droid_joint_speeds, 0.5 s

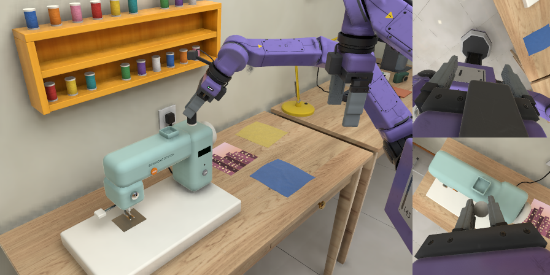R joints 149 20 24 65 122 67 1, 688 -293 1116, 59 -5 -81, -8 -100 0, 29. L joints 163 -3 59 55 45 -147 112, 358 -29 1245, 0 0 -100, 0 -100 0, 94. Torso joints 614. Camera 625 651 1556, 2 -87 -49, -100 -2 0

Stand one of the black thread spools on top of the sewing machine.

[-0.43, -0.16, 0.09, -0.70, 0.04, 0.22, -0.30, 0.72, 0.00, 0.00, 0.00, 0.00, 0.00, 0.00, 0.00, 0.00, 0.000]
